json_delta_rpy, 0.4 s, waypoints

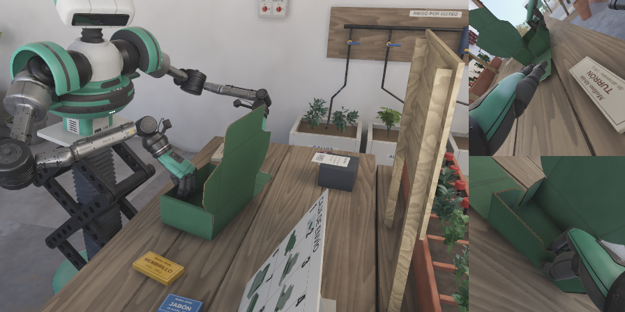R 448 -134 834, -7 0 -100, 98 17 -7, 0, tips 16 40 124, 21 52 126, 6 50 125, -12 46 121, -28 48 110. L 472 289 806, 4 -24 -97, -13 96 -24, 30, tips 56 -104 75, 27 -143 97, 4 -153 102, -18 -145 98, -40 -123 85. Base. Camera 1022 -994 1406, -39 82 -41, 90 43 0

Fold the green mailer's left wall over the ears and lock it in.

{"right": {"position": {"x": 8.9, "y": -0.8, "z": 24.0}, "rotation": {"roll": 0.3, "pitch": 8.0, "yaw": 0.2}, "thumb": {"thumb_x": 0.1, "thumb_y": 33.0, "thumb_z": -17.9}, "index": {"index_x": -1.5, "index_y": -21.8, "index_z": -10.9}, "middle": {"middle_x": -1.2, "middle_y": -10.3, "middle_z": -5.7}, "ring": {"ring_x": 0.8, "ring_y": -3.1, "ring_z": -1.7}, "little": {"little_x": 0.1, "little_y": 0.0, "little_z": 0.0}}, "left": {"position": {"x": 0.4, "y": -4.4, "z": -46.0}, "rotation": {"roll": -5.6, "pitch": -0.9, "yaw": 0.0}, "thumb": {"thumb_x": 1.0, "thumb_y": 0.0, "thumb_z": 0.0}, "index": {"index_x": -0.1, "index_y": -0.1, "index_z": -0.2}, "middle": {"middle_x": 0.0, "middle_y": 0.3, "middle_z": 0.3}, "ring": {"ring_x": -0.2, "ring_y": 0.7, "ring_z": 0.5}, "little": {"little_x": -0.3, "little_y": 0.0, "little_z": -1.0}}}
